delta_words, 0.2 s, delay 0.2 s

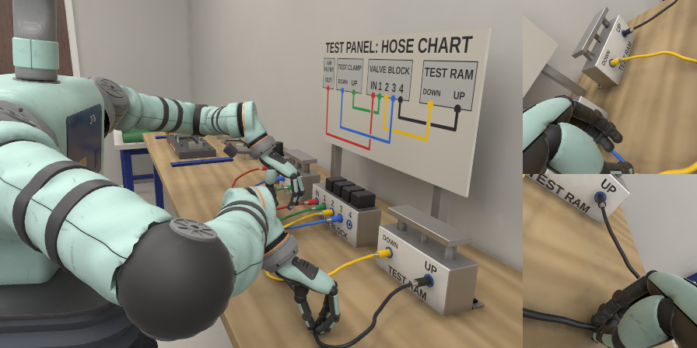R 83 398 562, 4 100 -1, 95 -4 -31, 0, tips 12 33 104, 21 43 105, 5 46 106. L 47 316 878, 0 100 0, -95 0 32, 21, tips 13 -23 104, 20 -56 106, 5 -56 106. Base. Camera 411, 0 27 96, 100 0 0

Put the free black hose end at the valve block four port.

R right 3 down 1 near 4 tipright 1t503519492i497491496m499490495 L left 3 down 4 near 13 ccw 4 open 4t500502500i500498500m500498500 B500500500
